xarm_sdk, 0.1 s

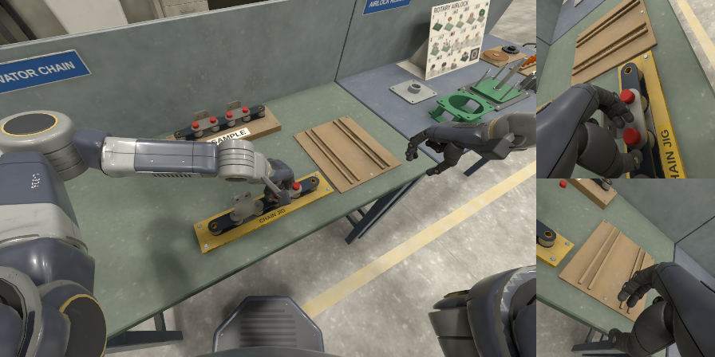R 433 -370 1042, 0 0 -100, 90 43 0, 37, tips 15 21 124, 23 72 125, 6 73 125, -10 40 66, -22 39 59. L 421 -26 925, -2 4 -100, -69 72 5, 36, tips 14 -22 124, 24 -73 125, 6 -73 125, -10 -40 65, -22 -39 59. Base. Head 0 54. Camera 106 -1 1436, 58 0 -81, 0 -100 0
right.set_servo_cartesian([432.8, -370.3, 1042.4, 180.0, 0.0, 115.6])
right.set_gripper_position(324)
right.move_thumb(14.9, 20.8, 124.0)
right.move_index(23.3, 72.3, 125.0)
right.move_middle(6.2, 72.6, 125.1)
right.move_ring(-10.0, 40.1, 65.8)
right.move_little(-21.5, 39.4, 59.3)
left.set_servo_cartesian([421.3, -26.3, 924.8, 177.3, 0.8, -136.4])
left.set_gripper_position(320)
left.move_thumb(14.4, -21.7, 124.3)
left.move_index(24.0, -72.8, 125.2)
left.move_middle(6.5, -73.0, 125.3)
left.move_ring(-9.9, -40.5, 64.8)
left.move_little(-21.6, -38.9, 59.4)
base.move(0.0, 0.0, 0.0)
head.move(0.0, 54.3)

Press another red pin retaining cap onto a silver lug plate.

right.set_gripper_position(319)
right.move_thumb(14.8, 20.9, 124.0)
right.move_index(23.7, 73.0, 125.0)
right.move_middle(6.1, 72.7, 125.1)
right.move_ring(-10.1, 40.1, 65.7)
right.move_little(-21.0, 39.5, 59.5)
left.set_servo_cartesian([422.9, -25.8, 943.3, 177.3, 0.8, -136.4])
left.set_gripper_position(316)
left.move_thumb(14.6, -22.5, 124.3)
left.move_index(24.0, -72.9, 125.2)
left.move_middle(6.5, -73.3, 125.3)
left.move_ring(-9.9, -40.6, 65.5)
left.move_little(-21.1, -38.9, 59.2)
